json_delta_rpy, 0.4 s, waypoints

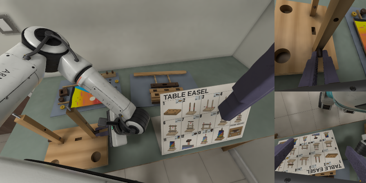R 252 -171 1222, 0 0 -100, 0 100 0, 128. L 302 216 858, 2 69 -72, 88 33 34, 13. Base. Head 10 50. Camera 146 13 1364, 63 11 -77, 17 -99 0

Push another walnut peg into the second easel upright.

{"right": {"position": {"x": 0.5, "y": 0.2, "z": 0.0}}, "left": {"position": {"x": -0.7, "y": 0.7, "z": -0.2}, "rotation": {"roll": 0.5, "pitch": 0.1, "yaw": 0.0}, "grip": 0.19}, "head": {"pan": 0.4, "tilt": -0.1}}
